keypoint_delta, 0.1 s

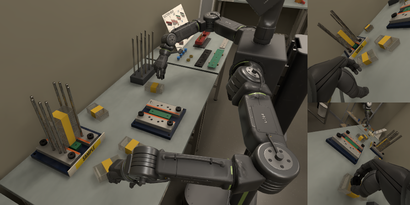R 50 597 1022, 1 100 0, -49 0 -87, 20, tips 13 22 105, 21 55 106, 5 54 105, -8 36 47, -18 35 43. L -88 589 367, 0 100 0, 81 0 -59, 43, tips 13 -11 104, 20 -67 105, 5 -67 105, -8 -34 55, -18 -32 50. Base. Camera 691, 0 61 79, 100 -1 0

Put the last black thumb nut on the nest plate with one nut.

R489499455487500488510499510t502518495i498490497m500493497r500500500l500500500 L500500500496500503503500497t500500500i500500500m500500500r500501499l500500500 B500500500
